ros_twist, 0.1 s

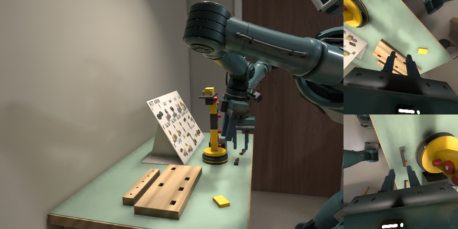R 391 -70 825, 0 0 -100, 95 30 0, 33. L 349 159 935, 22 5 -97, -69 72 -12, 30. Base. Camera 3 922 1164, 58 -79 -18, -81 -58 -5

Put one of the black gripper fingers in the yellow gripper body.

right_twist: {linear: {x: -0.007, y: 0.036, z: -0.067}, angular: {x: 0.00, y: 0.00, z: 0.00}}
right_gripper: {position: 0.033}
left_twist: {linear: {x: -0.046, y: 0.107, z: -0.108}, angular: {x: -0.17, y: 0.55, z: 0.33}}
left_gripper: {position: 0.030}
cmd_vel: {linear: {x: 0.000, y: 0.000}, angular: {z: 0.00}}
